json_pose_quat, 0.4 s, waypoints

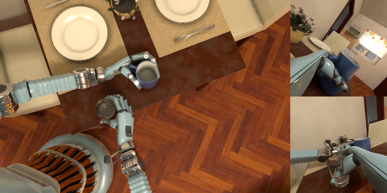R 414 -130 61, -6 79 -61, 98 17 12, 70, tips 16 44 129, 25 132 128, 6 130 128, -11 126 122, -28 129 106. L 603 -214 62, -22 -95 -23, -97 24 -5, 89, tips 16 -38 129, 25 -143 128, 7 -144 128, -11 -142 122, -28 -142 106. Camera 399 -297 1148, 12 5 -99, 40 -92 0
{"right": {"position": [0.414, -0.130, 0.061], "rotation": [0.299, -0.558, -0.703, -0.324], "gripper": 0.070, "thumb": [0.016, 0.044, 0.129], "index": [0.025, 0.132, 0.128], "middle": [0.006, 0.130, 0.128], "ring": [-0.011, 0.126, 0.122], "little": [-0.028, 0.129, 0.106]}, "left": {"position": [0.603, -0.214, 0.062], "rotation": [0.475, 0.471, -0.628, 0.399], "gripper": 0.089, "thumb": [0.016, -0.038, 0.129], "index": [0.025, -0.143, 0.128], "middle": [0.007, -0.144, 0.128], "ring": [-0.011, -0.142, 0.122], "little": [-0.028, -0.142, 0.106]}}

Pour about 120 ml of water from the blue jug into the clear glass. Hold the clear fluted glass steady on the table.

{"right": {"position": [0.415, -0.137, 0.067], "rotation": [0.299, -0.558, -0.703, -0.323], "gripper": 0.108, "thumb": [0.017, 0.025, 0.127], "index": [0.025, 0.155, 0.127], "middle": [0.006, 0.153, 0.127], "ring": [-0.012, 0.155, 0.122], "little": [-0.028, 0.153, 0.105]}, "left": {"position": [0.605, -0.207, 0.064], "rotation": [0.476, 0.473, -0.627, 0.396], "gripper": 0.108, "thumb": [0.016, -0.022, 0.126], "index": [0.024, -0.155, 0.128], "middle": [0.007, -0.156, 0.128], "ring": [-0.011, -0.157, 0.122], "little": [-0.028, -0.157, 0.102]}}
